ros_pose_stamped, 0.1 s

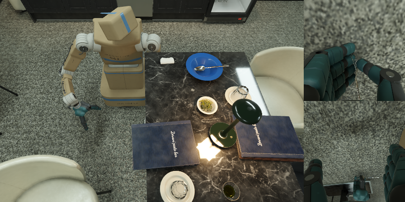R 499 -271 282, 9 29 -95, -97 25 -1, 156, tips 0 -96 181, 43 93 184, 14 93 184, -14 93 184, -43 93 184. L 561 194 59, -3 -4 -100, -42 -91 5, 1, tips 0 19 178, 43 -8 182, 14 -8 182, -14 -8 182, -43 -8 182. Camera 1158 179 1630, -51 4 -86, 3 100 2
right_pose: {position: {x: 0.4989, y: -0.2708, z: 0.2823}, orientation: {x: -0.604, y: 0.782, z: 0.090, w: 0.127}}
right_gripper: {position: 0.1564}
right_thumb: {thumb_x: 0.0000, thumb_y: -0.0959, thumb_z: 0.1806}
right_index: {index_x: 0.0427, index_y: 0.0929, index_z: 0.1836}
right_middle: {middle_x: 0.0142, middle_y: 0.0929, middle_z: 0.1836}
right_ring: {ring_x: -0.0142, ring_y: 0.0929, ring_z: 0.1836}
right_little: {little_x: -0.0427, little_y: 0.0929, little_z: 0.1836}
left_pose: {position: {x: 0.5609, y: 0.1937, z: 0.0591}, orientation: {x: 0.977, y: -0.213, z: -0.009, w: 0.024}}
left_gripper: {position: 0.0015}
left_thumb: {thumb_x: 0.0000, thumb_y: 0.0188, thumb_z: 0.1780}
left_index: {index_x: 0.0427, index_y: -0.0084, index_z: 0.1824}
left_middle: {middle_x: 0.0142, middle_y: -0.0085, middle_z: 0.1824}
left_ring: {ring_x: -0.0142, ring_y: -0.0084, ring_z: 0.1824}
left_little: {little_x: -0.0427, little_y: -0.0084, little_z: 0.1824}

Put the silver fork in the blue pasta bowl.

right_pose: {position: {x: 0.4989, y: -0.2707, z: 0.2823}, orientation: {x: -0.604, y: 0.782, z: 0.090, w: 0.127}}
right_thumb: {thumb_x: 0.0000, thumb_y: -0.0958, thumb_z: 0.1806}
right_index: {index_x: 0.0427, index_y: 0.0928, index_z: 0.1837}
right_middle: {middle_x: 0.0142, middle_y: 0.0928, middle_z: 0.1837}
right_ring: {ring_x: -0.0142, ring_y: 0.0928, ring_z: 0.1837}
right_little: {little_x: -0.0427, little_y: 0.0928, little_z: 0.1837}
left_pose: {position: {x: 0.5621, y: 0.1933, z: 0.0624}, orientation: {x: 0.977, y: -0.214, z: -0.011, w: 0.025}}
left_gripper: {position: 0.0000}
left_thumb: {thumb_x: 0.0000, thumb_y: 0.0056, thumb_z: 0.1726}
left_index: {index_x: 0.0427, index_y: -0.0022, index_z: 0.1794}
left_middle: {middle_x: 0.0142, middle_y: -0.0012, middle_z: 0.1794}
left_ring: {ring_x: -0.0142, ring_y: -0.0021, ring_z: 0.1794}
left_little: {little_x: -0.0427, little_y: -0.0019, little_z: 0.1794}
